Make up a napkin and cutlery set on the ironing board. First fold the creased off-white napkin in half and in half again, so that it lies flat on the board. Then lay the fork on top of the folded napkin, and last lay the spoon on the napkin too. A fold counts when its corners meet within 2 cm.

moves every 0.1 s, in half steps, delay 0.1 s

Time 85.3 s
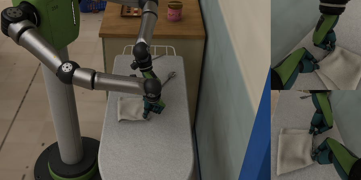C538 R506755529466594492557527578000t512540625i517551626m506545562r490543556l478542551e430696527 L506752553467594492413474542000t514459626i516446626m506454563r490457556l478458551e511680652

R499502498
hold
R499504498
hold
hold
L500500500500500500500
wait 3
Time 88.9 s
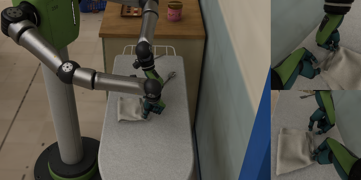C538 R506755529466594492557527578000t512540625i517551626m506545562r490543556l478542551e430696528 L509752555469595492413475543009t515471624i516436625m507457574r490460566l479461559e512680653

L497464511493516483500t500497500i500503500m499500500l500500501
L482460508493522479500t500497499i500503499l500499500
L471464502493524476500t500502501i500499501m500500501l500500501e504472511
L463474487495526475500t500500501i500499500
L455484473496528477500t501497499i501504499m500500499r500500499l500500499
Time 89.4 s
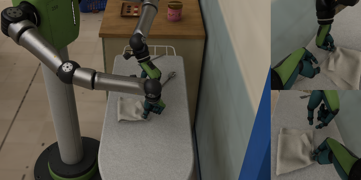C538 R506755529466594492557527578000t512540625i517551626m506545562r490543556l478542551e430696528 L506742557485598490420493559005t515468624i516439625m506457574r490459566l479461560e513674658

L449496462497528479500t500498500i500503500m500499500r500501500l501500500
L445502455497528479500t500495500i500503501e487498452
L443504452499528478500t500498501i500502501m500500501r500500501e483496445
L443504452499528478500t500496500i501505500e481498446
L446504453498528480500t500496500i501506500e479502447
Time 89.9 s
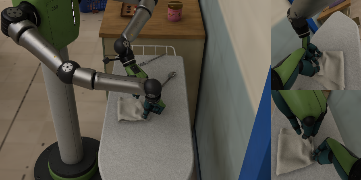C538 R506755529466594492557527578000t512540625i517551626m506545562r490543556l478542551e430696528 L493742546503599490439510578000t515464624i516443626m506456574r490460566l479461560e511673648

L450508453499526482500t500495500i501505500e478504448
L461516451498520485500t500496500i500504499e477510451
L473524453499512489500t500498500i500503499
L486532455t500495498i501507498m500500499r500500499l500500499
L495534459499502498500m500500497r500500497l500500498
